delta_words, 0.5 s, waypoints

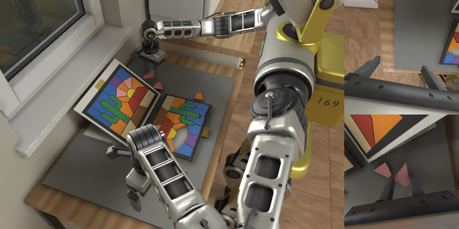R -85 779 936, -1 100 1, -84 -1 54, 38. L -55 669 334, -1 100 0, 50 0 87, 110. Base. Camera 839, 0 75 66, 100 0 0

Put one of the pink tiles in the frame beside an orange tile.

R right 85 up 16 near 58 ccw 10 close 4 L right 0 B500500500
